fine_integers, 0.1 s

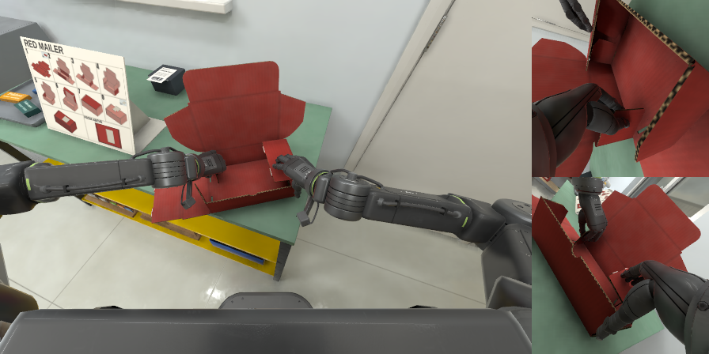R 431 -57 842, 36 13 -92, 74 56 37, 81, tips 13 -12 103, 18 89 104, 3 90 105, -11 90 102, -24 88 86. L 485 156 804, 44 28 -86, -49 87 3, 0, tips 12 -34 104, 18 -43 106, 3 -43 105, -10 -42 102, -22 -40 91. Base. Head 0 54. Camera 125 0 1282, 58 0 -81, 0 -100 0
43135,-5699,84157,12893,25382,4181,8060,1318,-1214,10272,1765,8936,10413,322,8992,10509,-1059,9018,10201,-2363,8767,8586,48487,15643,80400,-6456,25348,2235,0,1248,-3384,10434,1805,-4346,10555,315,-4307,10505,-984,-4226,10169,-2245,-4002,9105,0,0,0,-14,9488

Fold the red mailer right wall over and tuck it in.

43148,-5758,84471,13069,25869,3151,8060,1316,-1186,10297,1787,8835,10475,326,8980,10510,-1052,8996,10176,-2313,8783,8545,48545,15686,80307,-6480,25359,2214,53,1472,-6696,8436,1522,-1909,9089,372,-3732,10216,-941,-4082,10129,-2067,-3748,8989,0,0,1,-29,9482
